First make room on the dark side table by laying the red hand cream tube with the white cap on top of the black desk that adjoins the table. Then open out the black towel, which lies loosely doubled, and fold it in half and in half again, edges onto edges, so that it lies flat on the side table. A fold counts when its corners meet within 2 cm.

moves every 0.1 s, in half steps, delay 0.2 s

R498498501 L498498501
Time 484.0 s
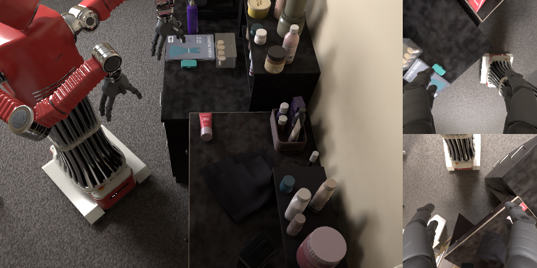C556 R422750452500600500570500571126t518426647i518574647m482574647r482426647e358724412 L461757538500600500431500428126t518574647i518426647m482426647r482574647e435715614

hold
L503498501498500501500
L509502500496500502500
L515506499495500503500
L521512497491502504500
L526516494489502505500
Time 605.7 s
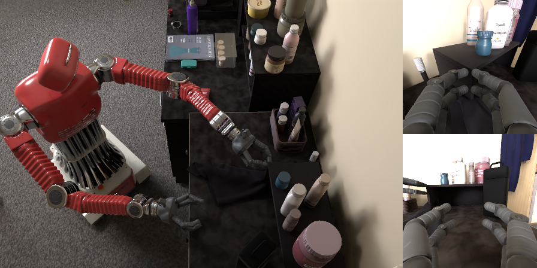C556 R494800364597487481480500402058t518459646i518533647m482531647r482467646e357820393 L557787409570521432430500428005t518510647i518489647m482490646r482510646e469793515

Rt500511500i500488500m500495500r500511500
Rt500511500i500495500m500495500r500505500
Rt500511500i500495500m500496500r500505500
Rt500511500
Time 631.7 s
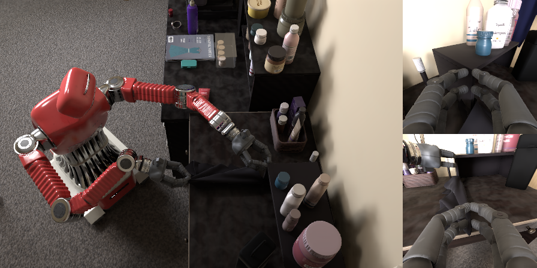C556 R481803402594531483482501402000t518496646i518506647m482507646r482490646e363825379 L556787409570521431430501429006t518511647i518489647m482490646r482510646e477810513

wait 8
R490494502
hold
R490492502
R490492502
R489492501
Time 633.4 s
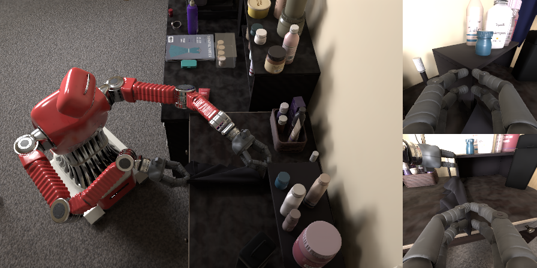C556 R480802403594531483482501402000t518496646i518506647m482507646r482490646e363826379 L556787409570521431430501429005t518511647i518489647m482490646r482510646e477810513

hold
hold
Lt500497498
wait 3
R489494501
R487494502
R487494502 Lt500496499
R487494502
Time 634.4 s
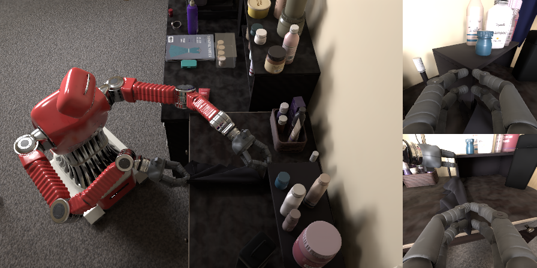C556 R480803403594531483482501402000t518496646i518506647m482507646r482490646e362826379 L557787409570521432430500429006t518511646i518489647m482490646r482510646e477810513

R487494500 Lt501496500
R487494500
R487494502
Lt500496499
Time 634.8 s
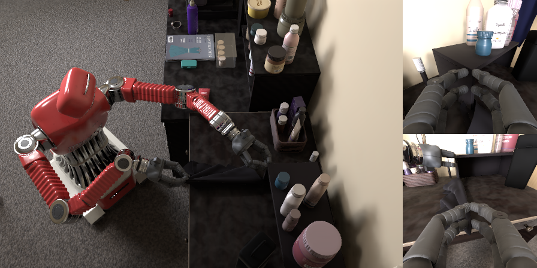C556 R478803403594531483482501402000t518496646i518506647m482507646r482490646e362826378 L556787409570521431430500429006t519511647i518489647m482490646r482510646e477810513

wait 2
R489496501
R487496502
R487494502
R487494502
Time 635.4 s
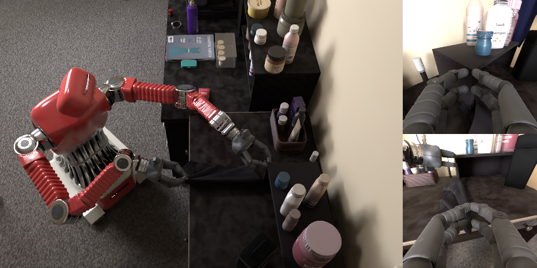C556 R478803403594531483482501402000t518496646i518506647m482507646r482490646e361826378 L556787409570521431430501429005t518511647i518489647m482490646r482510646e477810513

R487494500
R487494502
R487494502
R487494500
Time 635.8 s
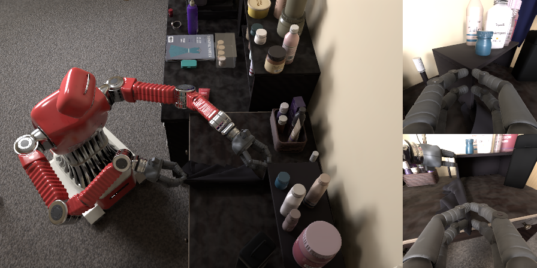C556 R477803402594531483482501402000t518496646i518506647m482507646r482490646e361826377 L556787409570521431430501429005t518511647i518489647m482490646r482510646e477810513

Lt500497498
hold
hold
hold
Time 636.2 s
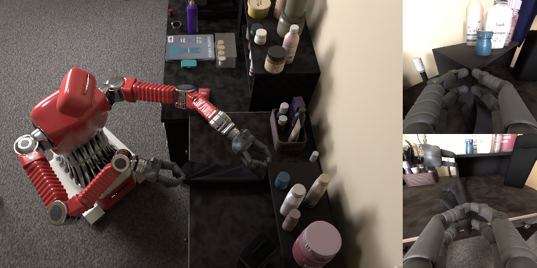C556 R476803402594531483482501402000t518496646i518506647m482507646r482490646e360826377 L556787409570521431430501429006t518511647i518489647m482490646r482510646e477810513

R489494501
R487494502 Lt500496499
R487494500
R487494500
R487494502
